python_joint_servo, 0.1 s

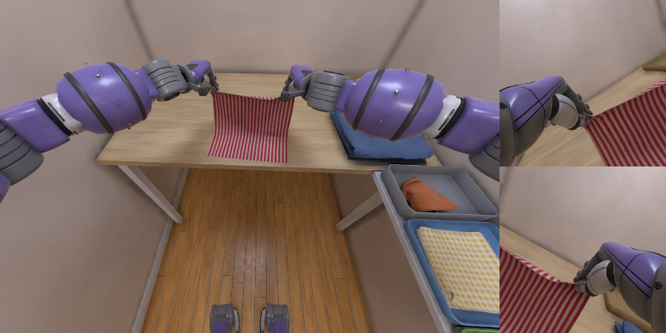R joints 100 41 -88 95 15 -49 86, 682 -124 985, 48 13 -87, 88 -2 48, 0, tips 16 41 125, 25 51 126, 4 48 126, -10 43 56. L joints 97 39 -81 84 28 -33 62, 711 121 985, 44 -20 -88, -87 16 -47, 0, tips 15 -41 125, 26 -50 126, 9 -52 127, -10 -43 55. Torso joints 440. Base. Head 0 54. Camera 155 0 1314, 58 0 -81, 0 -100 0
right.servo_j([1.753, 0.722, -1.536, 1.656, 0.253, -0.861, 1.496])
right.gripper.move(0.000)
right.move_thumb(0.016, 0.041, 0.125)
right.move_index(0.025, 0.051, 0.126)
right.move_middle(0.004, 0.048, 0.126)
right.move_ring(-0.010, 0.043, 0.056)
left.servo_j([1.701, 0.688, -1.418, 1.458, 0.484, -0.578, 1.089])
left.gripper.move(0.000)
left.move_thumb(0.015, -0.041, 0.125)
left.move_index(0.026, -0.050, 0.126)
left.move_middle(0.009, -0.052, 0.127)
left.move_ring(-0.010, -0.043, 0.055)
torso.move(0.440)
base.move(0.000, 0.000, 0.000)
head.move(-0.001, 0.948)

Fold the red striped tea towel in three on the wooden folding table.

right.servo_j([1.752, 0.697, -1.562, 1.594, 0.234, -0.818, 1.520])
right.move_thumb(0.017, 0.061, 0.117)
right.move_index(0.021, 0.041, 0.122)
right.move_middle(0.005, 0.038, 0.120)
right.move_ring(-0.010, 0.042, 0.056)
left.servo_j([1.689, 0.651, -1.420, 1.388, 0.475, -0.542, 1.082])
left.move_thumb(0.016, -0.061, 0.117)
left.move_index(0.022, -0.041, 0.122)
left.move_middle(0.005, -0.041, 0.121)
left.move_ring(-0.010, -0.043, 0.056)
head.move(-0.001, 0.947)
